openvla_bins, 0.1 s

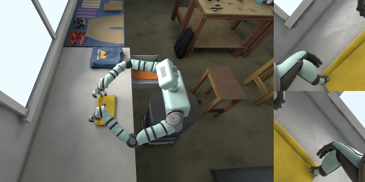R -339 51 1220, 7 52 85, -100 9 2, 36, tips 13 14 104, 18 63 105, 4 64 105. L -328 235 1106, 7 52 85, 99 -10 -2, 36, tips 13 -15 104, 18 -64 105, 4 -64 105. Base. Camera 1932, 6 -53 -85

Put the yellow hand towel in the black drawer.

127 127 124 128 128 128 115 128 128 128 128 128 128 128 128 128 127 126 125 128 127 129 115 128 128 128 128 128 128 128 128 128 128 128 128
